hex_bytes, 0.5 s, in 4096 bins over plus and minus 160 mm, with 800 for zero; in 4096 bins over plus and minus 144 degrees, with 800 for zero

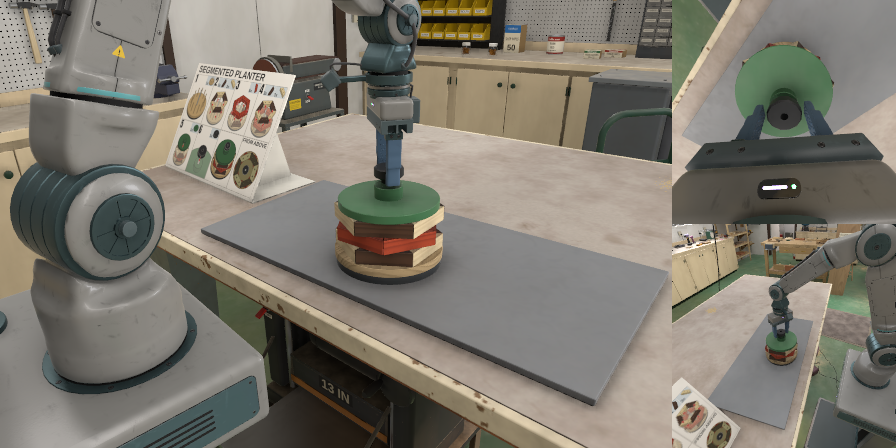R 73 258 771, 0 100 -1, -13 0 99, 57. Base. Camera 426, -1 41 91, 100 4 0

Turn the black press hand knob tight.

7FD8048048058034787C7800800800
